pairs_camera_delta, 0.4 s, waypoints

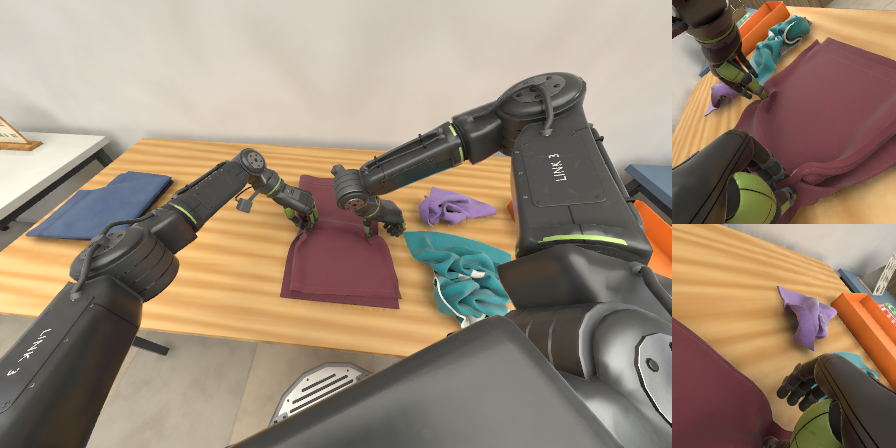R 119 16 625, 0 65 76, 91 -32 27, 42, tips 15 19 125, 21 75 125, 4 76 125, -13 76 122, -28 78 109. L -94 7 651, 4 64 77, -99 -5 10, 0, tips 17 -46 122, 16 -60 126, 4 -53 124, -13 -50 122, -28 -52 109. Base. Head -22 50. Camera 528, 0 -64 -77

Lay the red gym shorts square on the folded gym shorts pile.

R: position x=-1 y=-4 z=-5 rotation rx=+0.2 ry=-9.0 rz=-10.7 grip=+17 thumb thumb_x=+0 thumb_y=-10 thumb_z=+0 index index_x=+0 index_y=+10 index_z=+0 middle middle_x=+0 middle_y=+9 middle_z=+0 ring ring_x=+0 ring_y=+10 ring_z=+0 little little_x=+0 little_y=+8 little_z=+0 | L: position x=+0 y=+0 z=+1 thumb thumb_x=+2 thumb_y=-25 thumb_z=-14 index index_x=+3 index_y=+21 index_z=-9 middle middle_x=+0 middle_y=+6 middle_z=-3 ring ring_x=+0 ring_y=+0 ring_z=+0 little little_x=+0 little_y=+0 little_z=+0 | base forward=+0 left=+0 turn_left=+0.0
